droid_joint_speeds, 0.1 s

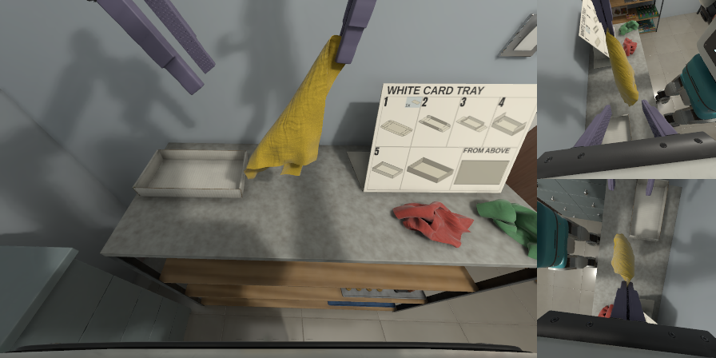R joints 136 18 -107 63 -47 105 -43, 476 -115 1270, 0 8 -100, 100 -3 0, 2. L joints 126 41 -97 83 -42 86 -43, 460 107 1249, 0 -54 -84, -100 2 -1, 70. Torso joints 386. Base. Head 0 49. Camera 148 0 1353, 66 0 -75, 0 -100 0

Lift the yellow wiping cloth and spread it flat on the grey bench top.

[0.01, -0.23, -0.04, -0.19, -0.08, 0.15, -0.03, 1.00, -0.33, 0.48, 0.12, 0.38, 0.14, -0.45, -0.21, 0.45, 0.000, 0.000, 0.000, 0.00, 0.00, 0.00]
